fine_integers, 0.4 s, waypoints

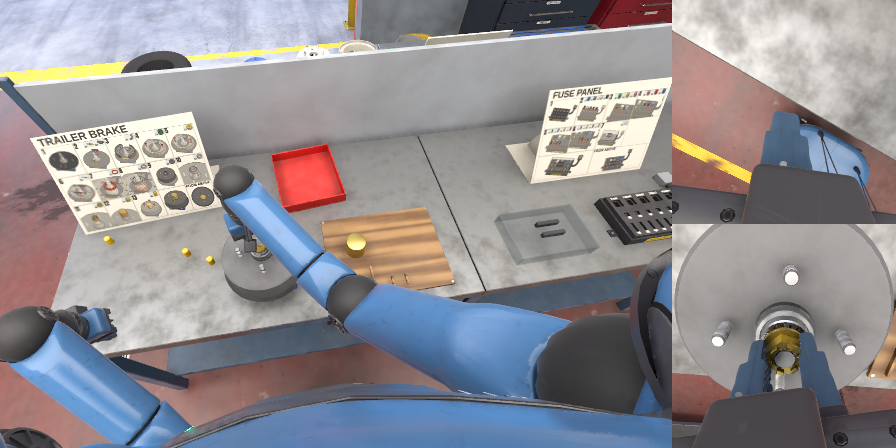R 521 114 152, 0 0 -100, 28 -96 0, 26. L 346 429 167, 26 9 -96, 34 -94 0, 0. Base. Camera 99 -11 850, 53 -9 -84, -17 -99 0
52062,11409,15233,-31097,-4411,3,2637,34627,42881,16694,-30183,-5298,-4272,0,0,0,0

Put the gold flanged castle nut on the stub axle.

51987,11423,15195,-30181,8736,-24,1125,34590,42859,16723,-30179,-5297,-4280,0,13,-1,-1
